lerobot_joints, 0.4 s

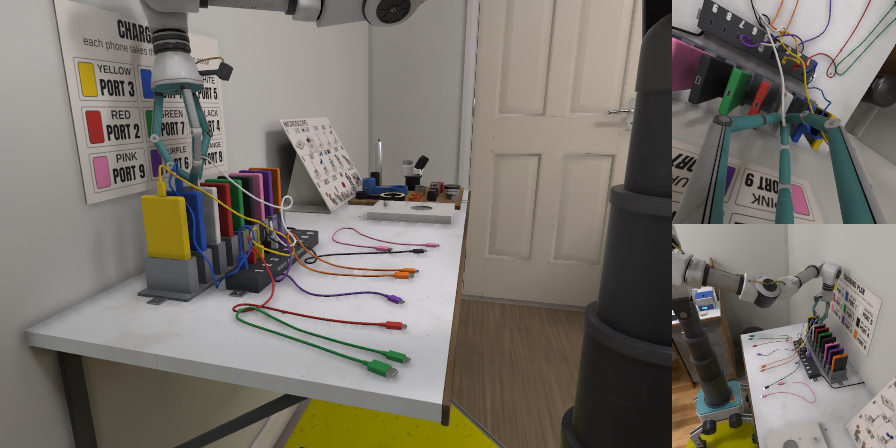R joints 62 10 -59 54 61 -95 -50, 684 -83 181, -12 7 -99, 7 100 6, 0, tips 0 -11 197, 4 3 199, -2 3 199. Torso joints 520. Base. Camera 214 562 286, 30 -92 -25, -95 -30 -2
{"j1.pos": 62.3, "j2.pos": 9.8, "j3.pos": -59.3, "j4.pos": 53.6, "j5.pos": 60.5, "j6.pos": -94.8, "j7.pos": -50.1, "grip.pos": 0, "thumb_x.pos": 0.0, "thumb_y.pos": -10.5, "thumb_z.pos": 196.6, "index_x.pos": 4.1, "index_y.pos": 2.5, "index_z.pos": 198.6, "middle_x.pos": -2.1, "middle_y.pos": 3.0, "middle_z.pos": 198.9, "t1.pos": 520.1, "forward.pos": 0.0, "left.pos": 0.0, "turn_left.pos": 0.0}

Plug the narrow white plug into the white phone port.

{"j1.pos": 62.3, "j2.pos": 9.7, "j3.pos": -59.4, "j4.pos": 53.4, "j5.pos": 60.4, "j6.pos": -94.7, "j7.pos": -50.2, "grip.pos": 23, "thumb_x.pos": 0.0, "thumb_y.pos": 3.1, "thumb_z.pos": 189.6, "index_x.pos": -20.3, "index_y.pos": -11.8, "index_z.pos": 183.1, "middle_x.pos": 22.0, "middle_y.pos": -12.6, "middle_z.pos": 182.4, "t1.pos": 520.2, "forward.pos": 0.0, "left.pos": 0.1, "turn_left.pos": 0.0}
